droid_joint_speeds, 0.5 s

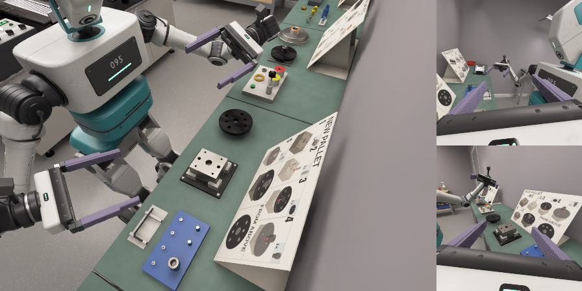R joints -6 37 44 127 -66 84 -29, 375 -264 214, 50 84 -20, 83 -53 -14, 128. L joints 57 32 -23 89 -45 90 -28, 413 74 326, -35 -93 -7, -88 31 36, 128. Torso joints 315. Base. Camera 710 -409 695, -29 54 -79, 89 46 -1

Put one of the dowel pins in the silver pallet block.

[0.72, 0.19, -0.89, -0.06, -0.58, 0.03, 0.73, 0.00, 0.00, 0.00, 0.00, 0.00, 0.00, 0.00, 0.00, 0.00, 0.000, 0.000, 0.000, 0.000]
